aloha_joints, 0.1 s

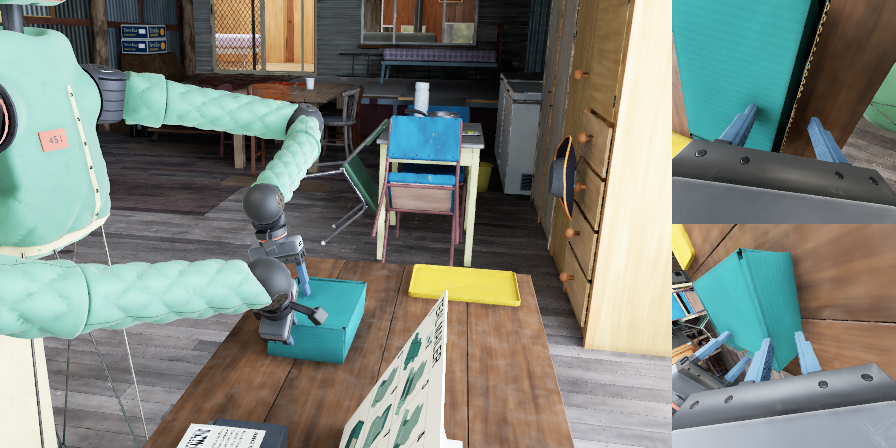R joints 73 52 -96 111 -79 43 -136, 676 -102 73, -2 66 -75, 4 -75 -66, 31. L joints 78 38 -101 124 57 -81 2, 623 63 77, 26 1 -97, -97 -4 -26, 72. Torso joints 723. Base. Camera 1018 -1161 646, -22 93 -30, 97 23 1
[1.366, 0.671, -1.756, 2.159, 0.989, -1.411, 0.040, 0.65, 1.272, 0.910, -1.667, 1.945, -1.372, 0.746, -2.379, 0.28, 0.723, 0.000, 0.000, 0.000]

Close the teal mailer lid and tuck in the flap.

[1.375, 0.673, -1.747, 2.161, 1.011, -1.417, 0.033, 0.65, 1.276, 0.901, -1.680, 1.940, -1.391, 0.756, -2.359, 0.26, 0.723, 0.000, 0.000, 0.000]
